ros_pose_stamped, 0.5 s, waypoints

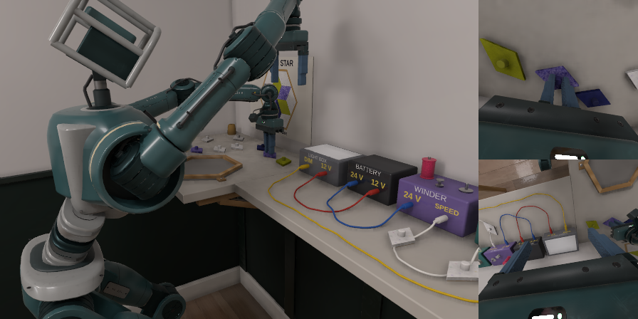R 488 -110 298, 0 0 -100, 0 100 0, 110. L 605 154 23, 0 0 -100, -4 100 0, 14. Base. Camera -94 -894 373, 46 84 -29, 87 -49 -3
right_pose: {position: {x: 0.4882, y: -0.1097, z: 0.2981}, orientation: {x: 0.000, y: 1.000, z: 0.000, w: 0.000}}
right_gripper: {position: 0.1100}
left_pose: {position: {x: 0.6050, y: 0.1543, z: 0.0228}, orientation: {x: 0.020, y: -1.000, z: 0.002, w: 0.000}}
left_gripper: {position: 0.0143}
base: {forward: 0.0000, left: 0.0000, turn_left: 0.000}

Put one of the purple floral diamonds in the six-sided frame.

right_pose: {position: {x: 0.4876, y: -0.1099, z: 0.2985}, orientation: {x: 0.000, y: 1.000, z: 0.000, w: 0.001}}
left_pose: {position: {x: 0.6020, y: 0.1533, z: 0.0389}, orientation: {x: 0.020, y: -1.000, z: 0.002, w: 0.000}}
left_gripper: {position: 0.0091}
base: {forward: -0.0002, left: -0.0001, turn_left: 0.000}
